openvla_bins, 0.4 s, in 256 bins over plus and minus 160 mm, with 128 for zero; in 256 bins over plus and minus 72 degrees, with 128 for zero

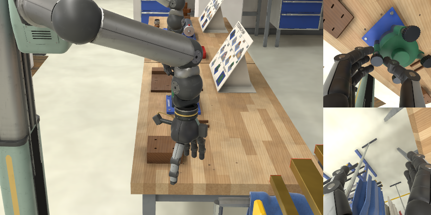R 62 154 1159, 0 90 43, 44 -39 81, 122, tips 0 -71 144, 23 69 147, 0 69 147, -23 69 147. L 59 -161 1961, -1 91 41, 69 30 -66, 28, tips 0 22 145, 23 -15 144, 0 -24 147, -23 -13 144. Base. Camera 806, 1 -91 -41

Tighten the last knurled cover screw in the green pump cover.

128 128 128 128 128 128 248 128 128 128 128 128 128 128 128 128 128 128 128 128 128 129 129 51 93 73 128 131 128 128 123 130 128 128 127 128 121 130 128 128 128
